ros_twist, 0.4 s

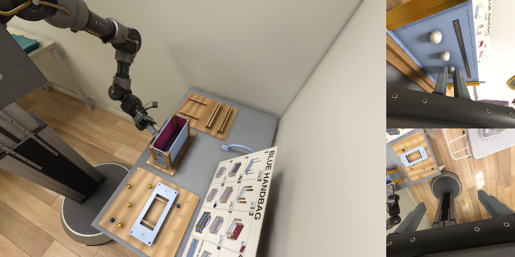R 336 -154 516, 0 0 -100, 0 -100 0, 110. L 336 334 75, 94 -26 -21, 6 -49 87, 14. Camera 676 56 735, -29 50 -82, 85 53 2

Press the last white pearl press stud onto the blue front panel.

right_twist: {linear: {x: 0.000, y: 0.001, z: 0.000}, angular: {x: 0.00, y: 0.00, z: 0.00}}
right_gripper: {position: 0.110}
left_twist: {linear: {x: 0.015, y: 0.001, z: 0.000}, angular: {x: 0.00, y: 0.00, z: 0.00}}
left_gripper: {position: 0.000}
